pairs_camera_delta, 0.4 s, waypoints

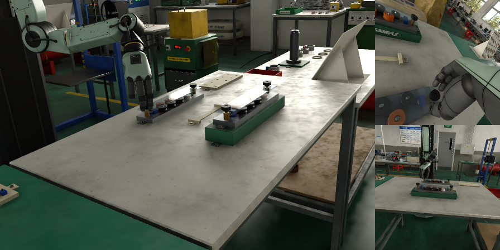R -135 -71 1214, 6 93 37, 15 36 -92, 40, tips 19 26 148, 31 86 150, 8 85 149, -13 48 80. Base. Camera 435, -6 -93 -37

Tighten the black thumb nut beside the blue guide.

position x=+1 y=-1 z=-1 rotation rx=-2.1 ry=-28.0 rz=-11.9 grip=+1 thumb thumb_x=+0 thumb_y=+0 thumb_z=+0 index index_x=+0 index_y=+0 index_z=+0 middle middle_x=+0 middle_y=+0 middle_z=+0 ring ring_x=+0 ring_y=+0 ring_z=-1 | base forward=+0 left=+0 turn_left=+0.0
